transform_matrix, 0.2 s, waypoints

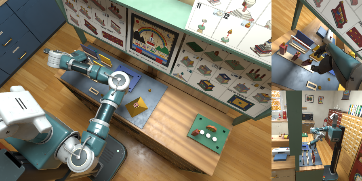R 425 241 166, 0 0 -100, 100 4 0, 36, tips 15 21 125, 24 72 125, 7 72 125, -10 40 66, -22 39 60. Base. Camera 183 -367 1027, 30 26 -92, 57 -82 -5
matrix: -0.039 0.999 -0.002 0.425 0.999 0.039 -0.001 0.241 -0.001 -0.002 -1.000 0.166; gripper: 0.036; thumb: 0.015 0.021 0.125; index: 0.024 0.072 0.125; middle: 0.007 0.072 0.125; ring: -0.010 0.040 0.066; little: -0.022 0.039 0.060
base: 0.000 0.000 0.000

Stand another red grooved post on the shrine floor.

matrix: -0.040 0.999 0.001 0.425 0.999 0.040 0.003 0.248 0.003 0.001 -1.000 0.162; thumb: 0.015 0.022 0.125; middle: 0.007 0.073 0.125; little: -0.021 0.039 0.059
